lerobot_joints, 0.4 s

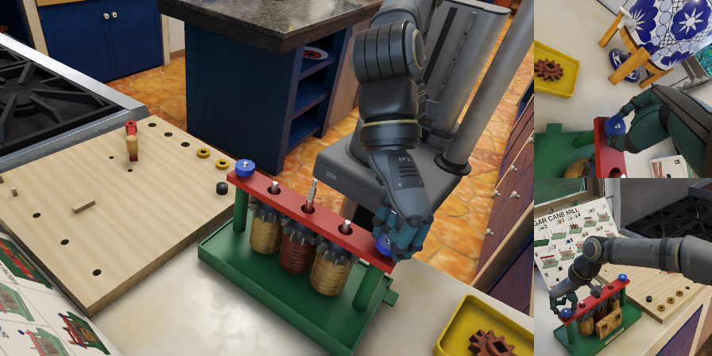R joints 1 16 20 90 23 48 -50, 503 204 162, 0 0 -100, 57 82 0, 13, tips 9 21 105, 16 56 106, 5 38 59. Torso joints 532. Base. Camera 846 267 471, -63 -48 -61, -67 74 11
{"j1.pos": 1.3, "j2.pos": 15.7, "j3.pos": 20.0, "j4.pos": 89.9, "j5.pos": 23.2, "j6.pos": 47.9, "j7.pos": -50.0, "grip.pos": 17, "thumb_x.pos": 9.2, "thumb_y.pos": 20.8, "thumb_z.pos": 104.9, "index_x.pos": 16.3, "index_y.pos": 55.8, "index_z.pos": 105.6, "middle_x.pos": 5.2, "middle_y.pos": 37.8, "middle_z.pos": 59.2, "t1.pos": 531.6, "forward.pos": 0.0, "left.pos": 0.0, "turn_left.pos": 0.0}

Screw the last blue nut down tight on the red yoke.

{"j1.pos": 1.3, "j2.pos": 15.6, "j3.pos": 20.0, "j4.pos": 89.9, "j5.pos": 23.1, "j6.pos": 47.8, "j7.pos": -49.9, "grip.pos": 22, "thumb_x.pos": 14.5, "thumb_y.pos": 16.9, "thumb_z.pos": 104.7, "index_x.pos": 12.2, "index_y.pos": 59.0, "index_z.pos": 105.4, "middle_x.pos": 5.1, "middle_y.pos": 37.7, "middle_z.pos": 58.8, "t1.pos": 531.6, "forward.pos": 0.0, "left.pos": 0.0, "turn_left.pos": 0.0}
